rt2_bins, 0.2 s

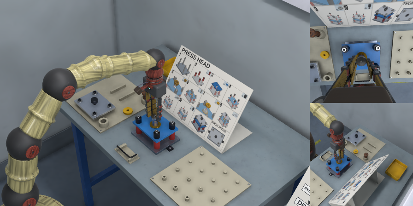R 651 -116 126, -1 0 -100, -21 -98 0, 34. Base. Camera -514 -1050 1470, 59 47 -65, 62 -79 -1

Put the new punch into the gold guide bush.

0 128 128 124 128 128 128 206 128 128 128
